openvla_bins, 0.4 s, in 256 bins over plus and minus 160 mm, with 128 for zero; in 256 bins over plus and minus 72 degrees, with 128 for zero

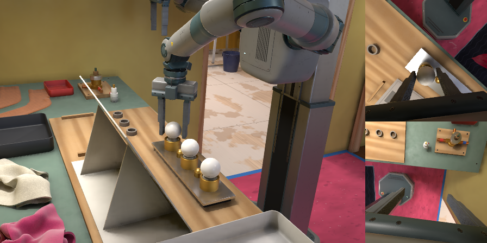R -105 -404 1628, -4 92 39, -39 -37 84, 128. L -29 33 1148, -4 92 39, 96 14 -23, 62. Base. Camera 567, 4 -92 -39

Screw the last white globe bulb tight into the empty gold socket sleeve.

128 128 128 128 128 128 255 128 128 128 128 128 128 97 128 128 128
